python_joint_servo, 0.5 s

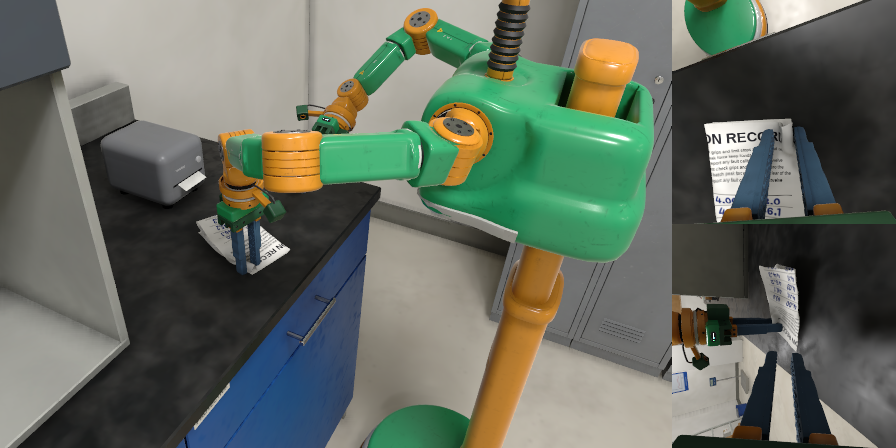R joints 102 33 -130 102 11 19 -18, 367 52 88, 5 86 -50, -4 -50 -87, 15. L joints 102 53 -120 97 97 -68 28, 376 228 13, 0 -4 -100, 22 97 -3, 22. Torso joints 783. Camera -62 835 610, 34 -75 -57, -90 -44 4
right.servo_j([1.776, 0.578, -2.264, 1.786, 0.184, 0.329, -0.320])
right.gripper.move(0.015)
left.servo_j([1.787, 0.919, -2.097, 1.693, 1.690, -1.180, 0.489])
left.gripper.move(0.022)
torso.move(0.783)

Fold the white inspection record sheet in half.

right.servo_j([1.776, 0.572, -2.263, 1.781, 0.185, 0.329, -0.317])
left.servo_j([1.777, 0.935, -2.096, 1.665, 1.695, -1.178, 0.446])
left.gripper.move(0.039)
